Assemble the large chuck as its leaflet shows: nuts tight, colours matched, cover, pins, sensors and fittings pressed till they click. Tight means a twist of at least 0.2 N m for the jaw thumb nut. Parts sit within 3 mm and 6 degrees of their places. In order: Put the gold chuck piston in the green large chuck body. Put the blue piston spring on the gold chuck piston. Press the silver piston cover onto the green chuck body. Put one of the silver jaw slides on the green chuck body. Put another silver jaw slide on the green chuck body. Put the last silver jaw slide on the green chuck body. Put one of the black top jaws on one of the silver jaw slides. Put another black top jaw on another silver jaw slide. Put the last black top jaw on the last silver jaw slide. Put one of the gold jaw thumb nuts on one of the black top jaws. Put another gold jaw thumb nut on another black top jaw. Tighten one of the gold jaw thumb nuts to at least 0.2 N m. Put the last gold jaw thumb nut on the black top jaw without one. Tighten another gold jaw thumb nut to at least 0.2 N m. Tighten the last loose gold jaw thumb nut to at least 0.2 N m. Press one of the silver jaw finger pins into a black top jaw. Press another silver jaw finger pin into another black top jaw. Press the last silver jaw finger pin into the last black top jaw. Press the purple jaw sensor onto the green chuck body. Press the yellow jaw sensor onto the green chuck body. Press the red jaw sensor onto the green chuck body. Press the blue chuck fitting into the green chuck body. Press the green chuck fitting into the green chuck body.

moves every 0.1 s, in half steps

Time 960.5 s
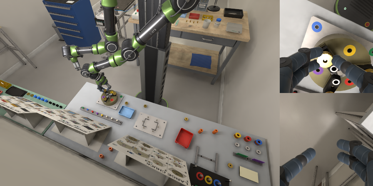C554 R350709482501600500533500406034t500474646i512525647m488525646e441648476 L419715417499600500599501489014t500517644i512486646m488484646e481622420

L504496500500548500500
L504496500499550502500
L504496500499550502500
L504498500497548501500
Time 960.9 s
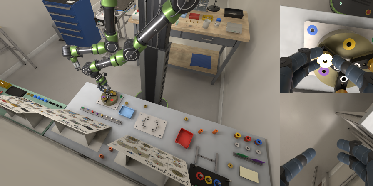C554 R350709482501600500533500406034t500474646i512525647m488525646e441648476 L419715416499600501592501461014t500517644i512486646m488484646e484625422

L504498500498540499500
L504498502498532499500
L504498502500528500500
L504498500500526500500
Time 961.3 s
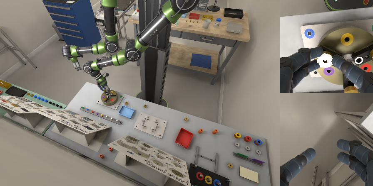C554 R350709482501600500533500406034t500474646i512525647m488525646e441648476 L419715416499600501582501443014t500517644i512486646m488484646e486626423

L504496500500524500500
L504496500500522500500
L504496502500518500500
L503498499499514502500
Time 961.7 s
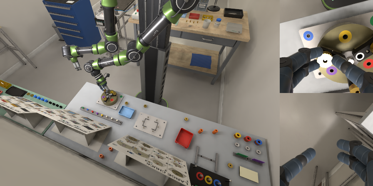C554 R350709482501600500533500406034t500474646i512525647m488525646e441648476 L419715416499600501574501433014t500517644i512486646m488484646e488628424

L502498501499510502500
L504498500500510500500
L504496500498508499500
L504496500498508499500
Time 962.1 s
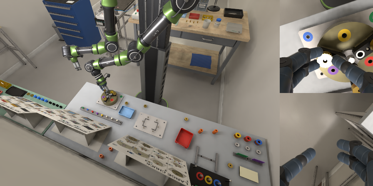C554 R350709482501600500533500406034t500474646i512525647m488525646e441648476 L419715416499600501570501429014t500517644i512486646m488484646e489629424

L502498501500508500500
L502498501500508500500
L504496502500510500500
L504496502500510500500
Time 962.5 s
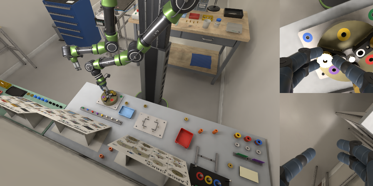C554 R350709482501600500533500406034t500474646i512525647m488525646e441648476 L419715416499600501567501426014t500517644i512486646m488484646e489629424

L504496502500510500500t500480492m500520491
L502496501500508500500
L502498501500508500500
L503498499499508502500
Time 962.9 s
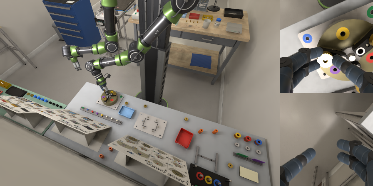C554 R350709482501600500533500406034t500474646i512525647m488525646e441648476 L419715416500600501563501423014t500517645i512486646m488484646e490630425

L504498500499508502500
L504496500499508502500
L504498500500508500500
L503498499500510500500
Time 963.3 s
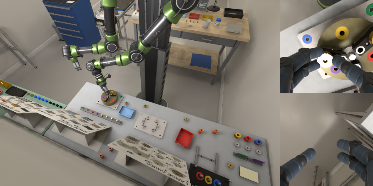C554 R350709482501600500533500406034t500474646i512525647m488525646e441648476 L419715416499600501560501420014t500517645i512486646m488484646e491631425

L502498501500510500500
L504498502500498500500
hold
hold
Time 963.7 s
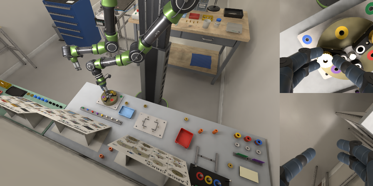C554 R350709482501600500533500406034t500474646i512525647m488525646e441648476 L419715416499600501559501420014t500517645i512486646m488484646e491631425

hold
hold
L503498499500508500500
L503498499500514500500
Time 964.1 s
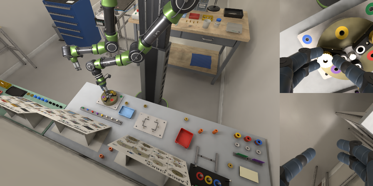C554 R350709482501600500533500406034t500474646i512525647m488525646e441648476 L419715416499600501558501419014t500517645i512486646m488484646e491631425

L503498499499514502500
hold
hold
hold
hold
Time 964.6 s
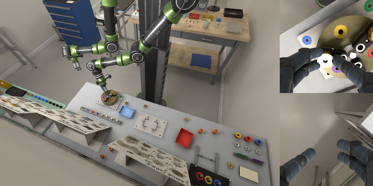C554 R350709482501600500533500406034t500474646i512525647m488525646e441648476 L419715416499600501555501416014t500517645i512486646m488484646e492632425

L504498500500508500500
L504498500500516500500
hold
hold
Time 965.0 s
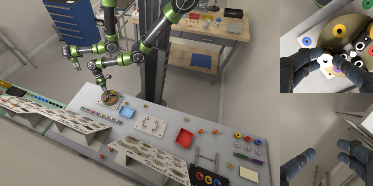C554 R350709482501600500533500406034t500474646i512525647m488525646e441648476 L419715416499600501549501413014t500517645i512486646m488484646e494632425

hold
hold
L503498499500510500500
L503498499500516500500
L503498499500516500500
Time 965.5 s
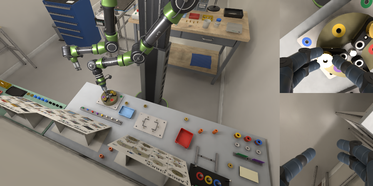C554 R350709482501600500533500406034t500474646i512525647m488525646e441648476 L419715416499600501546501411014t500517645i512486646m488484646e494633425

hold
hold
hold
L503498499500508500500
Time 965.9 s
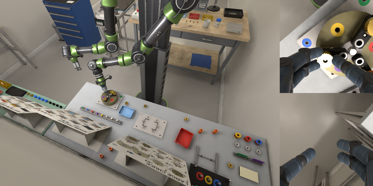C554 R350709482501600500533500406034t500474646i512525647m488525646e441648476 L419715416499600501542501409014t500517645i512486646m488484646e495633425

L503498499500516500500
hold
hold
hold
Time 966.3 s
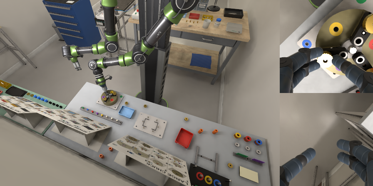C554 R350709482501600500533500406034t500474646i512525647m488525646e441648476 L419715416499600501537501407014t500517645i512486646m488484646e496634425

hold
L502498501497510501500
L503498499497516501500
L503498499499516502500
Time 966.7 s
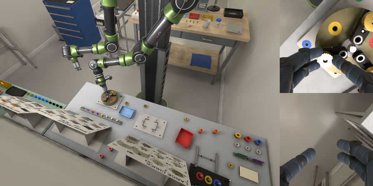C554 R350709482501600500533500406034t500474646i512525647m488525646e441648476 L419715416499600500532501405014t500517645i512486646m488484646e497634425

L503498499500510500500
hold
hold
hold
L502498501500510500500
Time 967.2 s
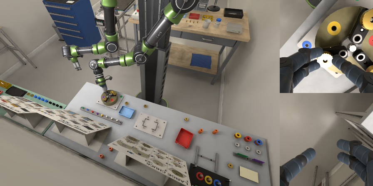C554 R350709482501600500533500406034t500474646i512525647m488525646e441648476 L419715416499600501530501404014t500517645i512486646m488484646e497635425

L504498502500516500500
hold
L504498500499510502500
hold
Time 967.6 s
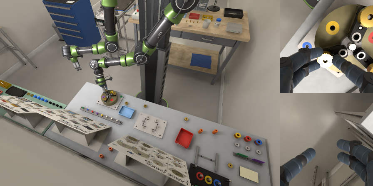C554 R350709482501600500533500406034t500474646i512525647m488525646e441648476 L419715416499600501524501403014t500517645i512486646m488484646e499636425

hold
hold
hold
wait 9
L502498501500508500500
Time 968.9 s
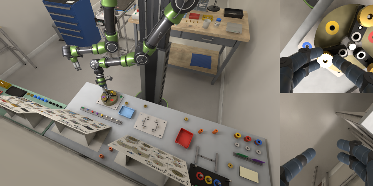C554 R350709482501600500533500406034t500474646i512525647m488525646e441648476 L419715416499600500523501403014t500517645i512486646m488484646e499636425

L502498501500516500500
hold
L503498499500510500500
hold
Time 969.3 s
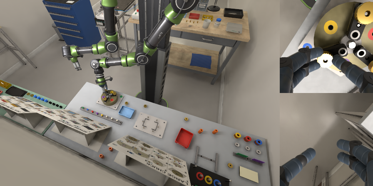C554 R350709482501600500533500406034t500474646i512525647m488525646e441648476 L419715416499600501517501401014t500517645i512486646m488484646e500636425

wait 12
Lt500487495i500510496m500512495
Lt500498499i500502499m500502499
Lt500501500i500499500m500499500
L504498502t500503500i500498500m500498500
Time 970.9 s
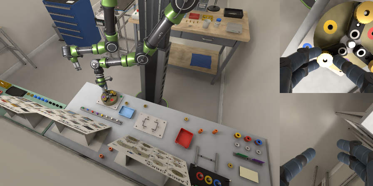C554 R350709482501600500533500406034t500474646i512525647m488525646e441648476 L419715416499600501516501401018t500519645i512484646m488482646e500636425

L504498502t500503500i500498500m500497500
Lt500506500i500493500m500494500
Lt500506500i500491500m500493500
Li500493500
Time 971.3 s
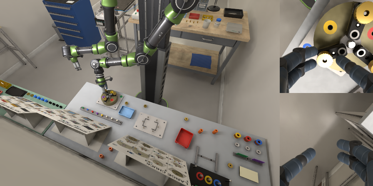C554 R350709482501600500533500406034t500474646i512525647m488525646e441648476 L419715416499600501516501401031t500525645i512477646m488476646e500637425

Li500497500m500498500
hold
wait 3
L504492502
L504486502
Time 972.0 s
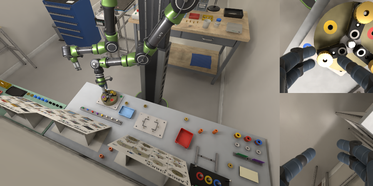C554 R350709482501600500533500406034t500474646i512525647m488525646e441648476 L419714416499600501516501401034t500526645i512475646m488475646e501637425

L504480500
L503476499
L503472499
L502474501
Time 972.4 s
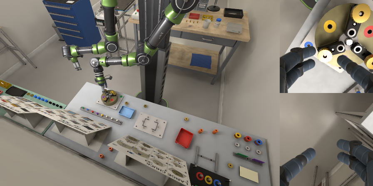C554 R350709482501600500533500406034t500474646i512525647m488525646e441648476 L419710416499600501516501401034t500526645i512475646m488475646e502637425

hold
hold
L502496501
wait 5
L502498501
hold
hold
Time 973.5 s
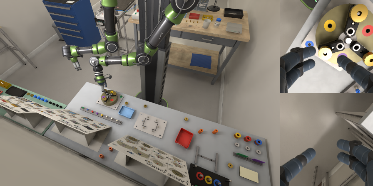C554 R350709482501600500533500406034t500474646i512525647m488525646e441648476 L419709416499600501516501401034t500526645i512475646m488475646e502637425

L503498484500484500500t500501500i500499500m500499500
L507498468500468500500
L508498455500454500500
L510500452501450498500
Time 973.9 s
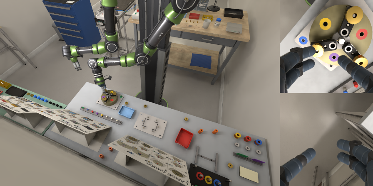C554 R350709482501600500533500406034t500474646i512525647m488525646e441648476 L420709411499600501533501406035t500527645i512474647m488474646e500636424

L511500450501450498500
L509498449498450499500
L509498449498450499500
L508496451500448500500
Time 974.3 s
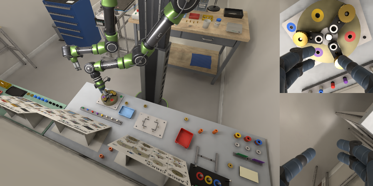C554 R350709482501600500533500406034t500474646i512525647m488525646e441648476 L421709402499600500559500419036t500527645i512474647m488474646e496634420

L508498451500448500500
L507500452500448500500
L506506465500450500500
L505514480500454500500
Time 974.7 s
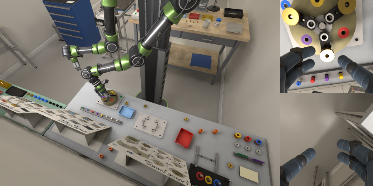C554 R350709482501600500533500406034t500474646i512525647m488525646e441648476 L421710395499600500580501440036t500527645i512474647m488474646e491631415

L505512494500468500500
L504506500
L504500502500494500500
hold
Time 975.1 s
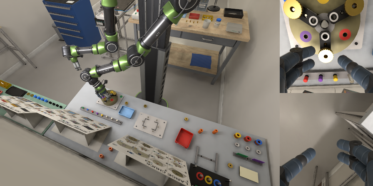C554 R350709482501600500533500406034t500474646i512525647m488525646e441648476 L421711395499600500586501449036t500527645i512474647m488474646e489629414

hold
hold
L502504501500484500500
L502510501500468500500m500501500
L502514501500456500500
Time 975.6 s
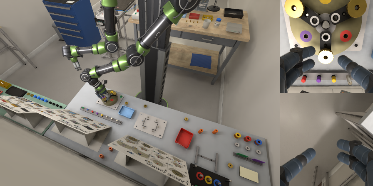C554 R350709482501600500533500406034t500474646i512525647m488525646e441648476 L421712395500600500589500455036t500527645i512474647m488474646e487627413

L502514501500450500500
L503510499500438500500
L503504499500422500500
L502500501502410501500
